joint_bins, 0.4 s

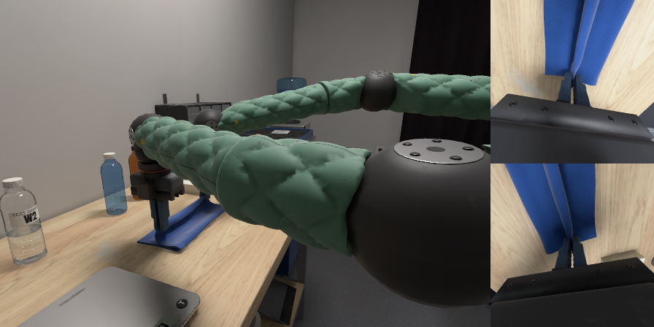R joints 98 9 -112 49 -75 73 -53, 1063 -28 50, 12 1 -99, 99 2 12, 6. L joints 85 19 -81 49 82 -92 -59, 1058 170 50, -1 0 -100, -100 -3 1, 7. Torso joints 642. Camera 659 604 336, 38 -89 -25, -92 -39 -1

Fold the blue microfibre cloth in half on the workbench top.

124 122 128 115 127 127 122 13 127 121 128 112 126 131 120 18 128
